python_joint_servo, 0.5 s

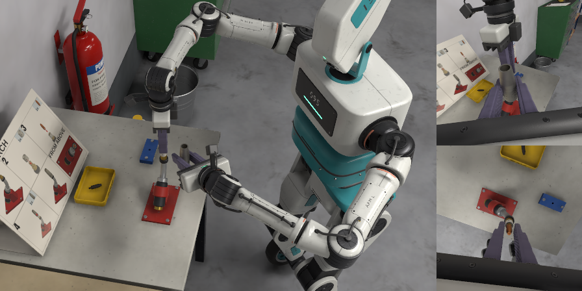R joints 105 30 -101 79 -76 90 -111, 535 -168 213, 0 0 -100, -36 -93 0, 20. L joints 80 37 -76 92 124 -45 -47, 523 -47 287, 9 -90 -42, -99 -10 0, 26. Torso joints 373. Base. Camera 915 984 1516, -30 -61 -73, -91 41 3
right.servo_j([1.840, 0.521, -1.756, 1.381, -1.331, 1.567, -1.940])
right.gripper.move(0.020)
left.servo_j([1.397, 0.647, -1.331, 1.603, 2.165, -0.777, -0.814])
left.gripper.move(0.026)
torso.move(0.373)
base.move(0.000, 0.000, 0.000)

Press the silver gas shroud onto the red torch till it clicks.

right.servo_j([1.818, 0.525, -1.723, 1.379, -1.352, 1.584, -2.305])
right.gripper.move(0.000)
left.gripper.move(0.000)
